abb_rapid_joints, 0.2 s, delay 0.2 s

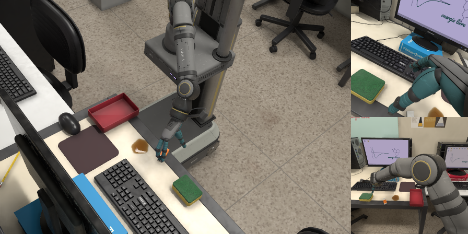R joints -35 39 21 86 -70 29 112, 468 447 128, 5 42 -91, 100 -2 4, 81, tips 13 -10 103, 18 89 104, 3 89 105. Torso joints 480. Camera 1035 928 1218, -48 -42 -77, -76 64 12
MoveAbsJ [-35.2,38.7,21.1,85.9,-69.9,29.0,111.7], vmax, fine, tool0;
g_MoveTo 80.6;
Set_thumb [12.6,-10.3,103.3];
Set_index [17.8,89.0,104.3];
Set_middle [3.4,89.5,105.3];
Set_torso [480.0];

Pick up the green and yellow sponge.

MoveAbsJ [-45.0,58.0,20.5,59.9,-70.3,33.0,112.3], vmax, fine, tool0;
Set_thumb [12.6,-10.2,103.3];
Set_middle [3.4,89.4,105.3];
